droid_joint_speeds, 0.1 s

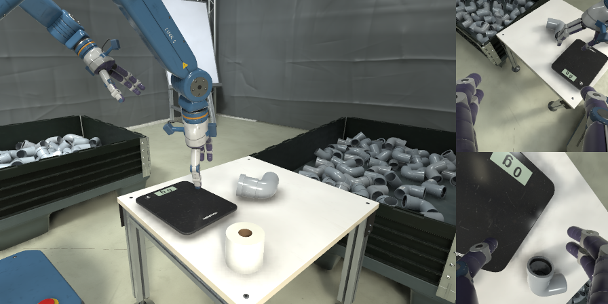R joints 139 -4 99 22 -26 -50, 603 -174 490, 24 13 -96, 80 54 27, 93, tips 0 -56 146, 12 54 147, -12 54 147. L joints 162 -1 112 65 -36 -13, 579 98 660, 44 -52 -73, -79 -61 -5, 126, tips 0 75 145, 12 -74 147, -12 -74 147. Torso joints 263. Camera 118 -674 776, 72 61 -33, 65 -76 2

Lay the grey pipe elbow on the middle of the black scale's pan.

[-0.09, 0.28, -0.23, -0.59, 0.07, -0.39, 0.26, 0.000, 0.000, 0.000, 0.000, 0.000, 0.000, 0.000, 0.000, 0.000, 0.01, -0.01, 0.00, 0.00, 0.00, 0.00, 0.00, 0.000, 0.000, 0.000, 0.000, 0.000, 0.000, 0.000, 0.000, 0.000, 0.000]
